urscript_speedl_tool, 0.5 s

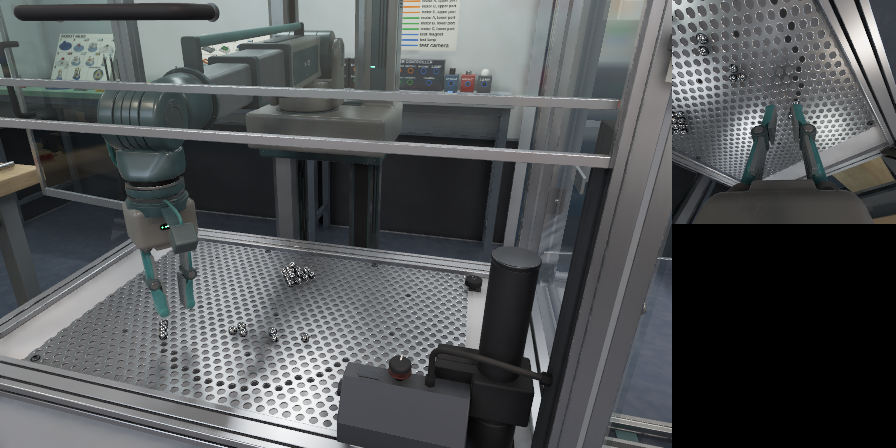R -207 324 518, 0 100 0, -81 0 -59, 19. Camera 382, 0 39 92, 100 0 0

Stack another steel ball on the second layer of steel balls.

speedl(in_tool([0.004, 0.016, 0.008, 0.01, 0.00, 0.07]), a=5)
rq_move(204)
